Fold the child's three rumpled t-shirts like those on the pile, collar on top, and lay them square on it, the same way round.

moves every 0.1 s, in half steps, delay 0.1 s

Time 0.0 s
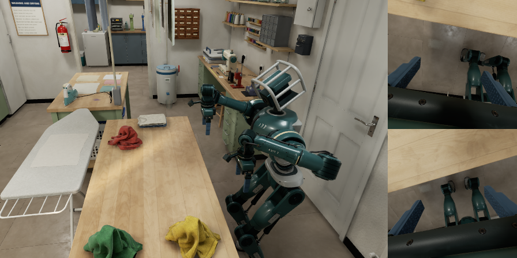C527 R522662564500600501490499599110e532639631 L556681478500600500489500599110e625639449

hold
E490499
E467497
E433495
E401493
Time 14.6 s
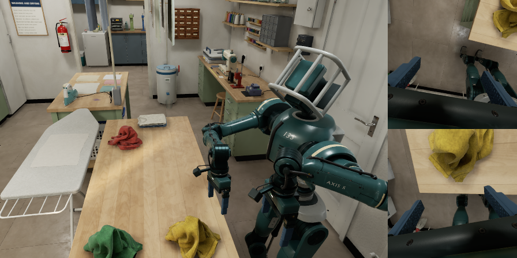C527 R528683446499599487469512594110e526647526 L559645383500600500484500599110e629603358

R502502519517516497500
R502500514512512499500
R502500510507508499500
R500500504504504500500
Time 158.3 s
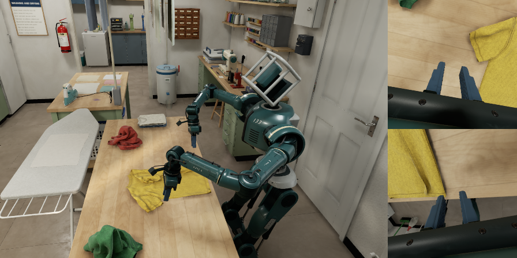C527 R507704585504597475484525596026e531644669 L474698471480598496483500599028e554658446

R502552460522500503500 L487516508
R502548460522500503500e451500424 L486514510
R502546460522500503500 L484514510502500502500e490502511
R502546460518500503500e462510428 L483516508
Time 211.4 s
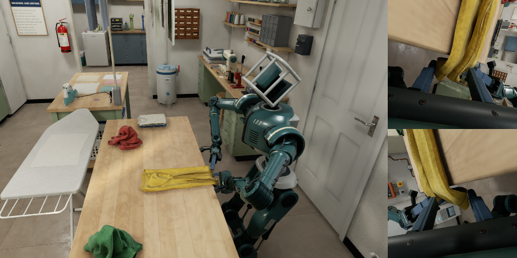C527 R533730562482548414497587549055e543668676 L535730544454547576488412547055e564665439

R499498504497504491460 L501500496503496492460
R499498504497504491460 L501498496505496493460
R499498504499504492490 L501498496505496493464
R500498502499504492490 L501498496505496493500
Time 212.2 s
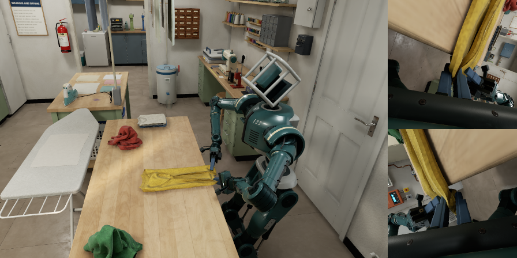C527 R533730564482547414510588546013e546669678 L536729543454547576476412540005e567666437

L498500498
hold
hold
hold
R498496500498502498500e494492497 L500496500500498498500
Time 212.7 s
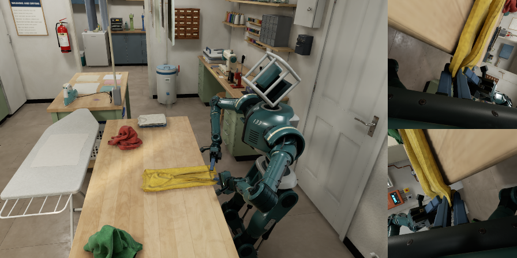C527 R533730564482548414511588546006e546668678 L536729542454547576475411540005e568666437

R498490500499504494500 L498490500503498494500
R496482499498506488500 L496480499506494489500
R496474499497508481500 L494472499509492483500
R490462497496512475500e484462498 L490460499511488479500
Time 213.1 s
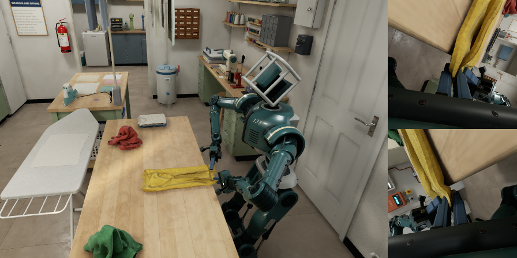C527 R532728563482547414516588545006e544666678 L535727542454547576471412537005e568664437

R487456494494514471500e479454495 L488454498516486474500
R482454495493514469500 L486452498516484472500
R482454497493514469500e490454499 L484452498517484470500
R480452497493516469500 L482452497517484470500e499456496
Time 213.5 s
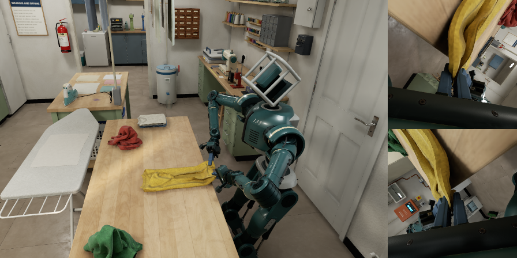C527 R530719562484548414538584539006e541657677 L533718542455547576453415524005e568658435

R479452493493516469490 L478454497516484472500
R475452492495514467500 L473456494517486470500
R469450491495514467500 L469454493517486470500
R465456491495514467500 L465456493515486470500
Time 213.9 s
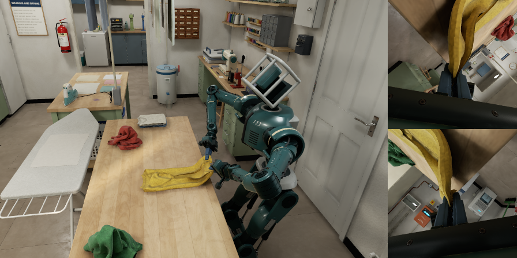C527 R525708561486547413561574530005e539647675 L528708541457547577433426508005e568647435

R463458490495514467500 L460456494515486470500
R456460493495514467500 L453456493515486468500
R450462495493516467500 L449458490515484470500
R448464494493516467500 L449464490517486470500
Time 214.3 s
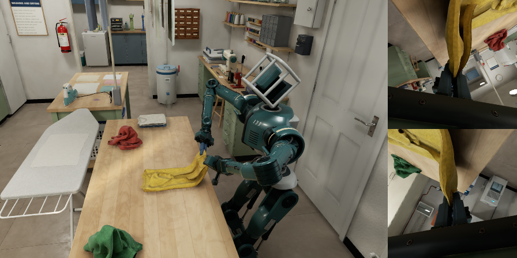C527 R517699559489548413580557521005e537636672 L520699540460547578418443493005e567635437

R447468492495514465500 L449470490517486470500
R449476490495514467500 L447474486515484470500
R451480491495516467500 L449478486515484470500
R449482492495516467500 L449480490515484470500
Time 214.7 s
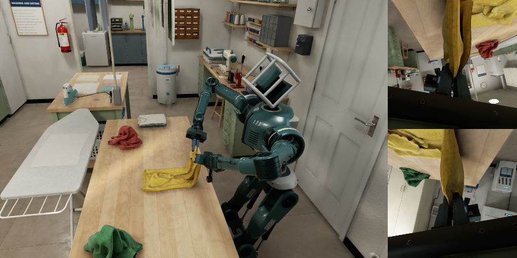C527 R505692557491547412593536510005e535633669 L509692537461547579410463478005e567631438

R445482492497516467500 L445484492513484470500
R443486491497516467500 L443486489513484470500
R443488491497516467500 L443486489513484470500
R445492490495516467500 L445492490515484470500
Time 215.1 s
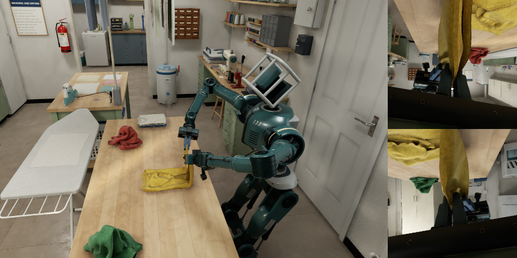C527 R494688555493547412599512498005e531634665 L497688535463547580407487465005e564632440

R445492488495516467500 L445498490515484470500
R449500488497516469500 L449506490512482472500
R449504490499518469500 L449508490510482471500
R450512495499520469500 L449512490510480471500
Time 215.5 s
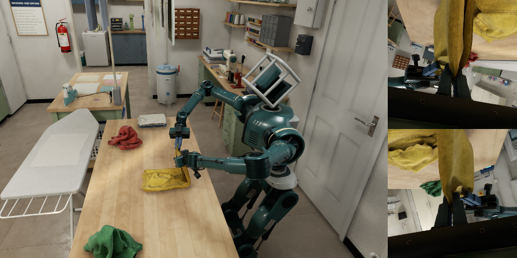C527 R482687552494546412598488487005e526637660 L486687533464547581412511454005e559635443

R448518494499520469500 L449516490510480471500
R448526494499520469500 L451524489510480471500
R449530492499520469500 L455528487510480471500
R449530490499520469500 L453530489510480471500
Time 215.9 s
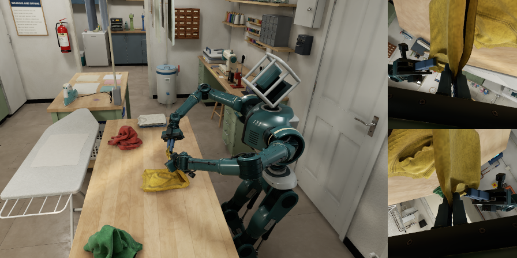C527 R471691551492547412590466474005e521640654 L475691531463548579424533444005e553639447

R449530490499520467500 L451530491510480471500
R451532491499522469500 L449532490510480471500
R453536491499522469500 L451532491510478471500
R455534489501522470500 L453534491510478471500
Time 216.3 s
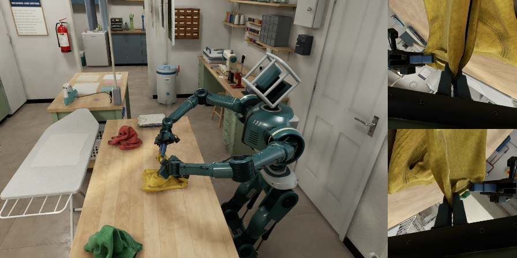C527 R460697549491549413575446462004e517646647 L465697528462550578441552438005e548645452

R457534490500522472500 L457534490508478471500
R459536492500522472500 L457536489508476473500
R460538494500524472500 L459540490508476473500
R460540494500524472500 L461544492508476473500
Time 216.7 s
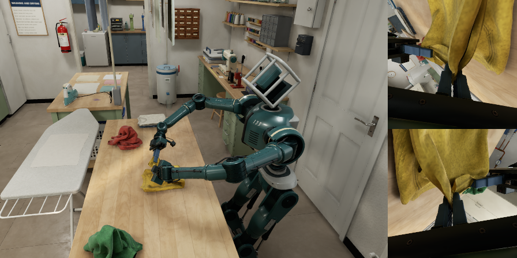C527 R451705546488551415555432451004e513652638 L455705526460552575465567435005e542651458

R462544494500522472500e492542456 L462542494508478475500e482542538
R466538495500518476500 L468536497508480477500
R474532496499516482500e499536465 L477532494507484483500e490534529
R482520497500512488500 L484522496504490488500
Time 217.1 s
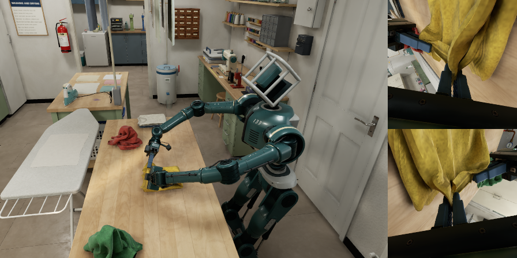C527 R443714545486554417532423444004e512659629 L447713525459555573488576436005e538659466

R490512500501506492500 L490516497501494492500
R494506501 L496506499501496496500e499512506
R498502500500502500500e500508500
L500500498
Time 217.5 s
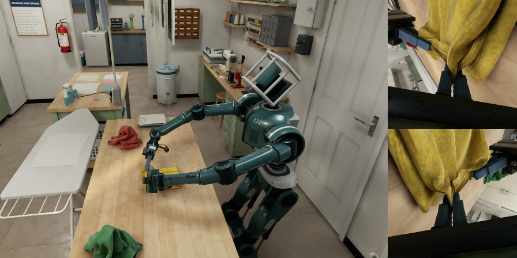C527 R440717545485555418524422443004e512663624 L445717524459556572497578437005e537663470

hold
hold
hold
R494504499500502498500 L493504503500498500500
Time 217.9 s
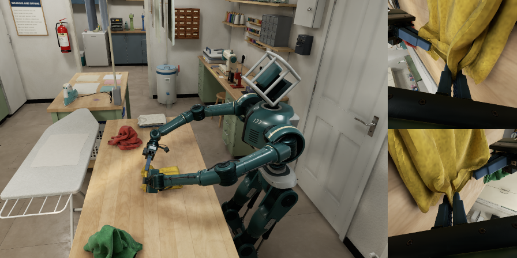C527 R440717545484555418524422443004e512663625 L445717524458556571497578437005e537663469

R488508498500504498500 L487508504500496500500
R486510498500504498500 L485510506500496498500
R488510498500504500500e502516488 L485508506502496498500
R492506499500504500500 L491506505
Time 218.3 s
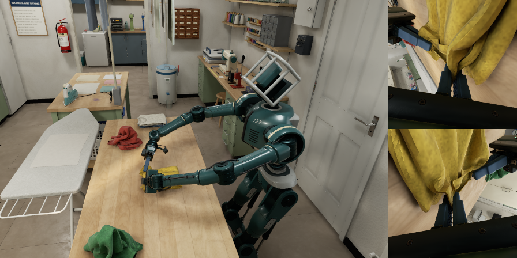C527 R438719545483555418522421442004e512665622 L443718525457556571498578437005e536665472

L496502501500498500500
hold
hold
hold
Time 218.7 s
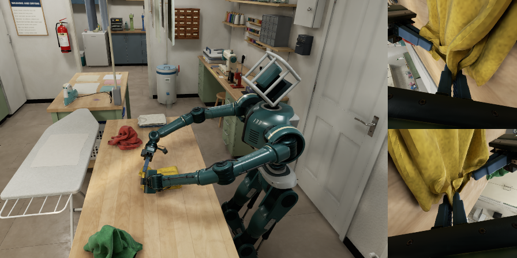C527 R437719545482555419521421442004e512666622 L442719525456556570499578437005e536666474

R500500500500500500518 L500500500500500500517
hold
hold
hold
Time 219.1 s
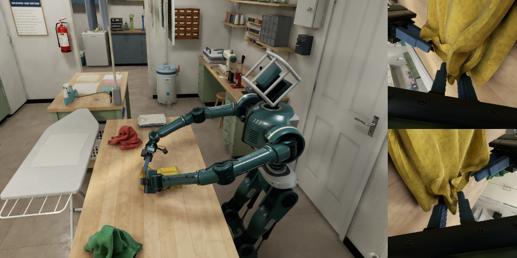C527 R437719545482555419521421442022e512666622 L442719525456556570499578437022e536666474

hold
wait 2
R499498506 L503500494
R500496512500498502500 L506498489500500502500e509508483
R501492522e504504525 L509496479497502504500
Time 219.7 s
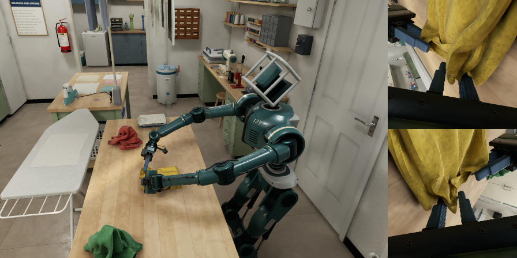C527 R437719545482555419521422442022e512666622 L442719524456556570499578437022e536665473

R503490533501496504500 L515494470497504504500
R503484547503494509500 L521486455495506507500
R506476554504490513500 L527478443492508511500
R511474558506488515500 L531474440490512513500
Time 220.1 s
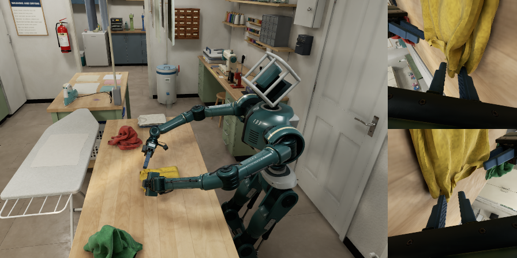C527 R437716553482556419527424442022e513666629 L446717517456556570493576435022e540666466

R513474559507486519500 L533472444488516514500
R512476552511482520500 L529476454483520516500
R514480543515478520500 L526480459480522515500
R515482535517476521500 L525482467478524515500
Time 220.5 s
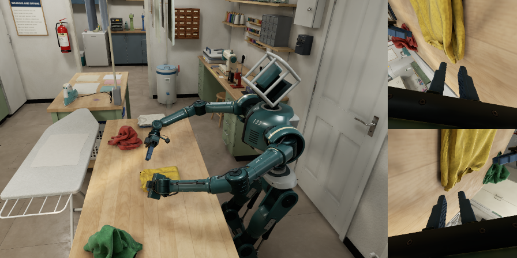C527 R440711565484559421544433441022e515662641 L453711506458559569477566429022e546661455

R515484535517476521500 L527482472478524515500
R517482537517476521500 L526482476478524515500
R517482537517476523500 L526484474478524515500
R517482535517476523500 L526484476477524517500
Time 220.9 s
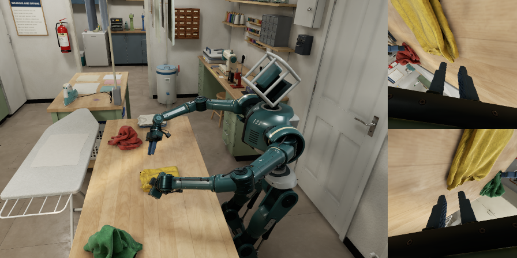C527 R443707572487566426565449443022e517657646 L458708500463566565458550425022e550657450

R518482531517476521500e509472522 L526484478478524515500
R518482529517476521500 L527484480478524515500
R518486525517476521500 L527484484478524515500
R519490523517476521500 L526488486478524515500
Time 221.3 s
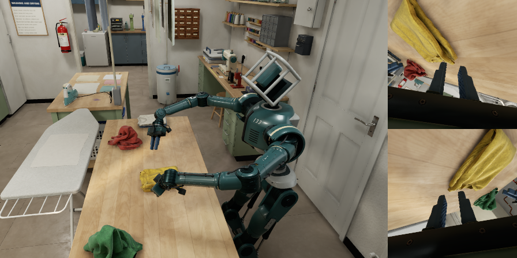C527 R447703579488573432581468451022e519652652 L464704495466573559440531427022e553652445

R519488521517476521500 L524486489478524515500
R519490519517476521500 L524488489478522515500
R520492517515478520500 L522490491478522515500
R516494513513480518500 L517492492480520513500
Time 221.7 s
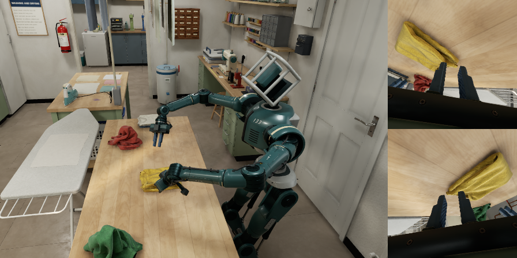C527 R451701583487579439592487464022e522648657 L469701493467579552425512435022e557648442

R513494510512484514500 L513494496484516510500
R510496503507490509500 L509496497491510507500
R506498501503494505500 L506498501495506503500
hold
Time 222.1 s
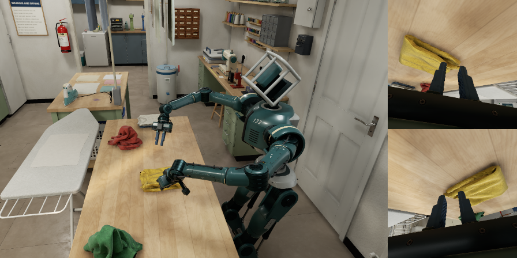C527 R454700585485581443596498473022e524646659 L472700492467581548418501442022e559645440

hold
R500500500 L500500500500500500500
hold
R500500500500500500540 L500500500500500500540
R502500502500498502540 L499502508498500500540
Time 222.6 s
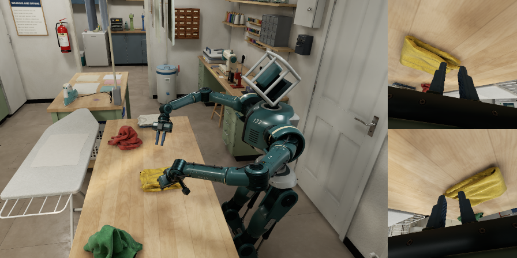C527 R454700585486581444596499474022e524646660 L472700492467582547418500443022e560645440

R505500505501496504540 L498504516496500497540e488488510
R509500509501492508540 L499508532494500497540
R512498512500488510538 L497510544491498495540
R518500517500482514500 L494512564487498492533
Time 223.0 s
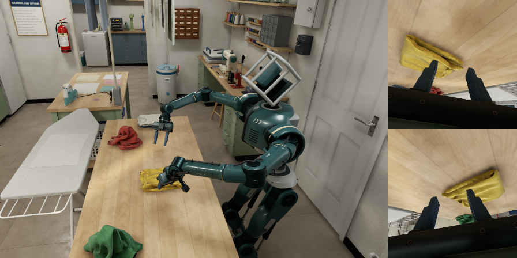C527 R456700586485581443598503478055e525646661 L472701497468584545418500443056e557643442

R523500520499476518500 L488512577483498489500
R527500524501474520500 L492516582482498487500e443476570
R531500525501474520500e531502533 L496518580482498487500
R531500525501472522500 L497516574482498487500
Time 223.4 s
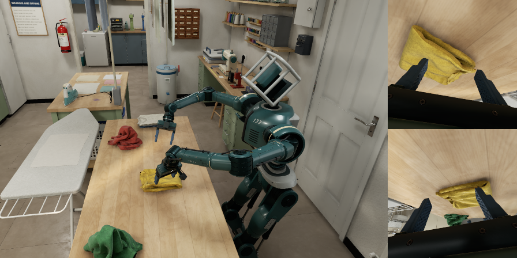C527 R461700591484579441599516495080e530648667 L470705513475591534419500441085e547640453

R531498523501472522500 L496514568480498487500
R533500521499472522500 L495516562480496487500
R535500519499472522500 L492514553482496487500
R537502520501472522500 L495514544482498487500
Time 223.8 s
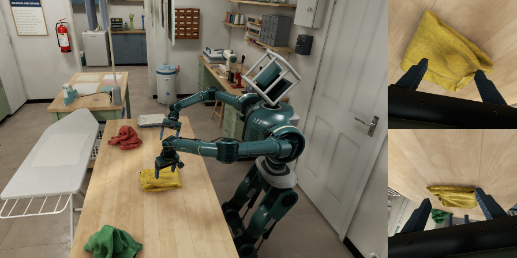C527 R468700596483576437593533515080e537649674 L468708527484597520420500440085e536637470

R538502518501472522500 L499516536481498489500
R538504516501474522500 L499516530485498492500
R538502514501474522500 L498516526491498493500
R541502512500474524500 L497516522493498493500
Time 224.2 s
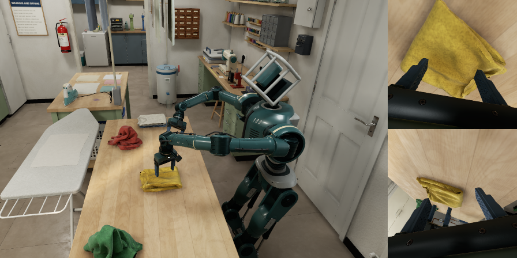C527 R476700600483573434582548532080e545651680 L468711534492599509421499439085e531639485

R541502512498474524500 L499514520493498495500
R543506512498474524500 L500514516493498495500
R547508513500476524500 L498514512493498495500
R549508513500476524500 L499516508493498495500
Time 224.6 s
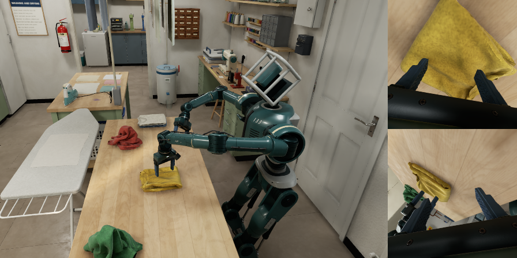C527 R485701603483570430564561546080e553651685 L467714538497600504422500437085e529642494

R549508513500474524500 L499516504495498495500
R547508511500474524500 L500516500496498497500
R547508507500476526500 L502518500
R549508507498476526500e549500513 L500520498
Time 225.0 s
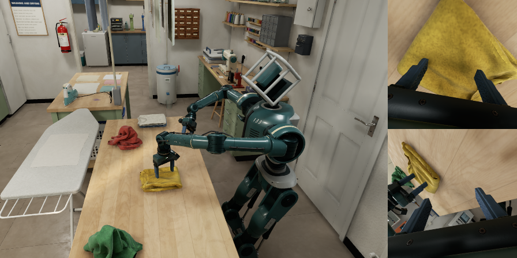C527 R496703605483567427542572556080e563651689 L467718539500600500423500436085e529645500

R549508509498476526500 L500520498e499508504
R541506508501480522500 L498518500
R534504505502484516500 L498512500
R522502501500490510500 L500510500
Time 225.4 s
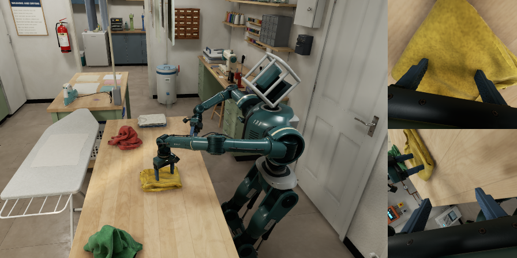C527 R505705607483563424519577560080e573651692 L467721539499600500423499436085e529647501

R512502500499494506500 L500508500
R506502499499496504500
hold
hold
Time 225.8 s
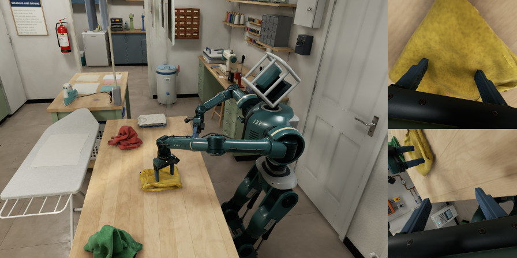C527 R508705607483562423513578561080e576650692 L467723539499600500423500436085e529648501

hold
L500502500
L500504500
hold
L500504500
L502506500
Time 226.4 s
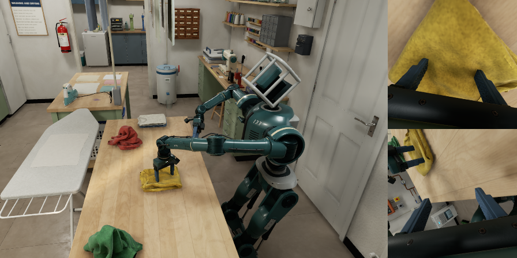C527 R508705607483562424513578561080e576650692 L467723539499600500423500436085e529649501

L502506500
L500504500
hold
L500504500
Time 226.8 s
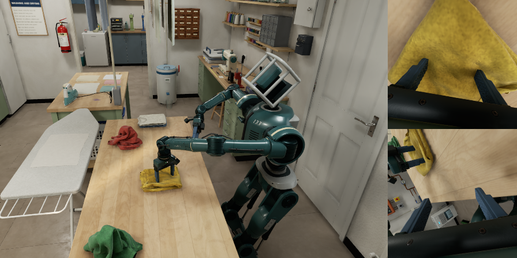C527 R508705607483562424513578561080e576650692 L467724539499600500423499436085e529649501

hold
L500504500
hold
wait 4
L500504500500504500500
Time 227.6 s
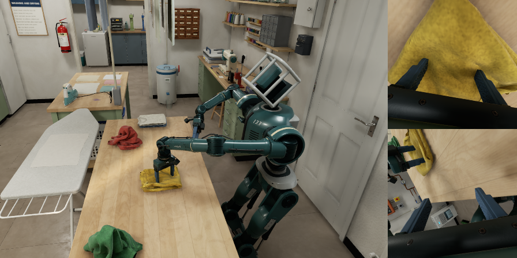C527 R508705607483562423513578561080e576650692 L467724539499600500423499436085e529649501

L502504500500510500500
L504504501500516500500
L506504501500522500500
L508504501500530498500
